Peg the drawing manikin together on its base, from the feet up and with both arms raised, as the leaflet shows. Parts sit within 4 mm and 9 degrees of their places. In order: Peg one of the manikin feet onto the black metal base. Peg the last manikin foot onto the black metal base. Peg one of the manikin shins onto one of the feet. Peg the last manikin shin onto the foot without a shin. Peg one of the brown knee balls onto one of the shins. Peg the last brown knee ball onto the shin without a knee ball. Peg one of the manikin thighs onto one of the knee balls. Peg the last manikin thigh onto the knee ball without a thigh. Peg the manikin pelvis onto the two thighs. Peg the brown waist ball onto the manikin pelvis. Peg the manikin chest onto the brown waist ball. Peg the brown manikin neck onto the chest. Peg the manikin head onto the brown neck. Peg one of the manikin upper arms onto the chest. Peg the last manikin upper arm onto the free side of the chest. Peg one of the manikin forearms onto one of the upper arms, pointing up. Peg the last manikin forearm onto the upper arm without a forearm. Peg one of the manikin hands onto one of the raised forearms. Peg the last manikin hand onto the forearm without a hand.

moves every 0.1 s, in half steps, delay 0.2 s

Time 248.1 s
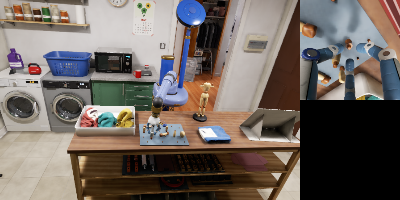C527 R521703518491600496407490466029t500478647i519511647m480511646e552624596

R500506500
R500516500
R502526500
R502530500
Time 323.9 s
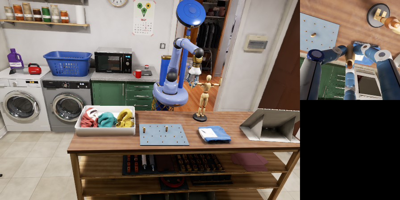C527 R600626584500600502599501483014t500485646i513507646m487507646e574561660

R529462549
R523482536
R517502525
R508514513
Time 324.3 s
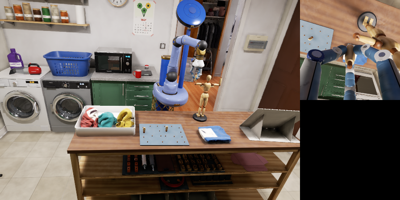C527 R607616597500600502599501483014t500485646i513507646m487507646e574560670

R501518504
R500512500
hold
hold
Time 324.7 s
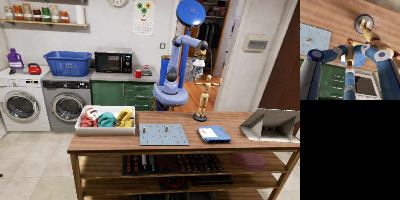C527 R610618601500600503599501483014t500485646i513507646m487507646e574560672

R498502500
R496506499
R496508499
R498508500
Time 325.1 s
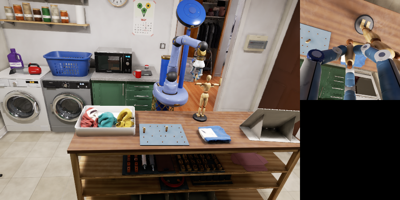C527 R609619601500600503599501483014t500485646i513507646m487507646e574560672

R500510500
R500510500
R500506500
hold
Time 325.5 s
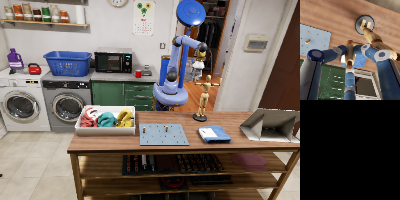C527 R609621601500600503599501483014t500485646i513507646m487507646e573560672

hold
R500504500
R502508502t500505498i494497497m506496497
Rt500502499i498499499m502499499
Rt500499500i501500500m499500500
